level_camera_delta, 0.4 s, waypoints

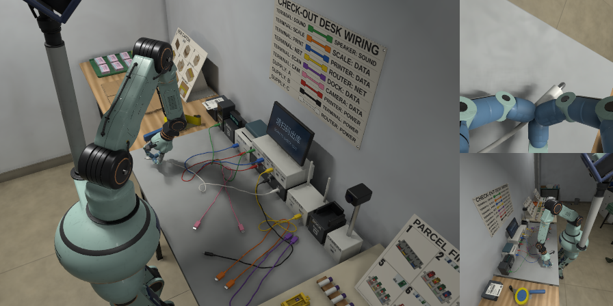R -335 1072 1267, -49 87 7, -32 -25 91, 2, tips 0 -9 133, 7 3 129, -7 6 133. Base. Camera 1112, 0 63 77, 100 0 0

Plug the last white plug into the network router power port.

R504484499500503501498t500505497i499499499m507494494 B500500500
